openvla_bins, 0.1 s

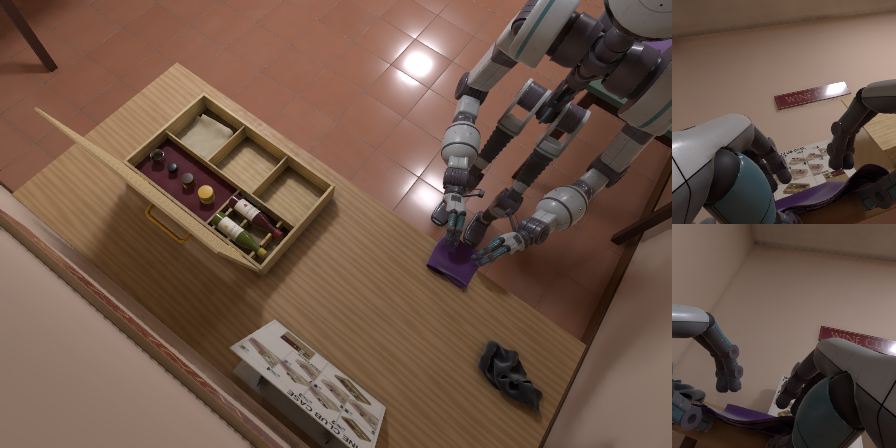R 398 58 1493, -17 99 2, -21 -1 -98, 35, tips 21 31 153, 30 85 155, 6 86 155. L 475 115 1473, -85 50 17, 21 2 98, 36, tips 21 -30 153, 30 -86 154, 6 -86 155. Base. Camera 2197, 8 -40 -91

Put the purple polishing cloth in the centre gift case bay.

128 128 129 128 128 128 64 129 132 127 128 126 127 128 127 127 128 128 128 128 128 128 77 128 128 128 128 128 128 128 128 128 128 128 128
